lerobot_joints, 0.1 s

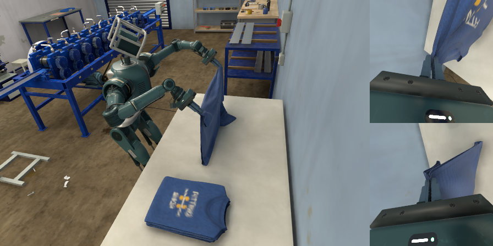R joints 106 64 -87 110 -114 70 -40, 563 -297 1151, 76 0 -66, -66 1 -76, 4. L joints 111 64 -94 109 -113 67 -40, 569 300 1152, 76 -1 -65, -65 0 -76, 6. Torso joints 395. Base. Camera 812 -1296 1817, -26 77 -58, 96 27 -7
{"right_j1.pos": 105.7, "right_j2.pos": 64.3, "right_j3.pos": -87.1, "right_j4.pos": 110.4, "right_j5.pos": -113.7, "right_j6.pos": 70.0, "right_j7.pos": -39.7, "right_grip.pos": 3, "left_j1.pos": 111.0, "left_j2.pos": 64.2, "left_j3.pos": -93.8, "left_j4.pos": 109.4, "left_j5.pos": -112.7, "left_j6.pos": 66.7, "left_j7.pos": -39.7, "left_grip.pos": 5, "t1.pos": 395.4, "forward.pos": 0.0, "left.pos": 0.0, "turn_left.pos": 0.0}

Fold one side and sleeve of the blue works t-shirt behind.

{"right_j1.pos": 106.4, "right_j2.pos": 66.7, "right_j3.pos": -89.6, "right_j4.pos": 114.6, "right_j5.pos": -111.5, "right_j6.pos": 71.8, "right_j7.pos": -38.4, "right_grip.pos": 1, "left_j1.pos": 110.3, "left_j2.pos": 66.8, "left_j3.pos": -94.6, "left_j4.pos": 113.7, "left_j5.pos": -111.1, "left_j6.pos": 68.9, "left_j7.pos": -38.8, "left_grip.pos": 6, "t1.pos": 395.9, "forward.pos": 0.0, "left.pos": 0.1, "turn_left.pos": 0.0}
